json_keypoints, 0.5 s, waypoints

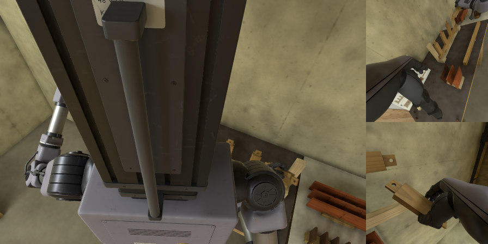R 277 -457 271, 22 -93 -31, 64 -10 76, 37, tips 16 20 124, 23 72 125, 5 72 126, -12 43 56, -28 40 50. L 440 260 374, 0 1 -100, -50 87 1, 96, tips 15 12 123, 26 -105 124, 5 -106 125, -16 -106 122, -40 -102 103. Base. Camera -231 -39 1141, 67 1 -74, 4 -100 2
{"right": {"points": [250.5, -345.8, 307.3, 258.9, -454.2, 249.1, 295.3, -459.6, 292.1], "thumb": [15.9, 20.5, 124.4], "index": [22.8, 72.3, 125.4], "middle": [5.0, 71.8, 125.6], "ring": [-11.8, 42.9, 55.8], "little": [-27.7, 40.1, 50.5]}, "left": {"points": [440.4, 259.5, 494.1, 411.0, 310.7, 374.6, 469.0, 210.3, 373.6], "thumb": [15.0, 12.0, 123.1], "index": [25.9, -105.4, 124.4], "middle": [5.0, -106.2, 125.3], "ring": [-16.1, -106.3, 121.7], "little": [-39.7, -102.0, 103.2]}, "base": [0.0, 0.0, 0.000]}

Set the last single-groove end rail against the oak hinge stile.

{"right": {"points": [255.5, -352.8, 295.6, 271.7, -463.6, 247.5, 299.7, -465.0, 278.7], "thumb": [18.9, 58.5, 110.4], "index": [20.8, 53.1, 120.3], "middle": [5.0, 52.0, 118.3], "ring": [-11.6, 42.5, 56.1], "little": [-27.3, 39.4, 50.9]}, "left": {"points": [440.4, 259.2, 494.0, 411.0, 310.3, 374.5, 469.0, 209.8, 373.6]}}
